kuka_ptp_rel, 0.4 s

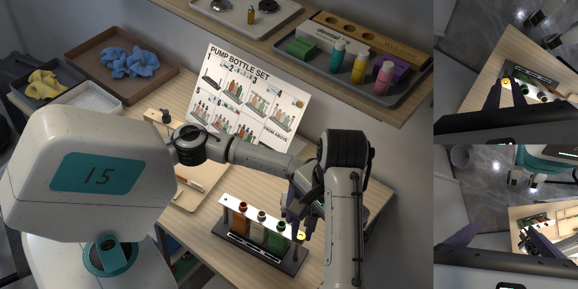R joints 141 34 -100 80 131 -115 52, 395 -195 470, 0 0 -100, 0 100 0, 128. L joints 93 -4 -90 53 -87 92 -67, 538 -40 149, 0 0 -100, -83 55 0, 25. Torso joints 376. Base. Camera 16 -464 1226, 35 57 -74, 84 -54 -1

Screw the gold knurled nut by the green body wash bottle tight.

R: PTP_REL {A1 0.08, A2 0.04, A3 0.03, A4 0.11, A5 0.05, A6 0.00, A7 0.09}
L: PTP_REL {A1 -0.12, A2 -0.10, A3 0.50, A4 -0.11, A5 -0.24, A6 0.53, A7 -48.16}
L: GRIP(16.4)
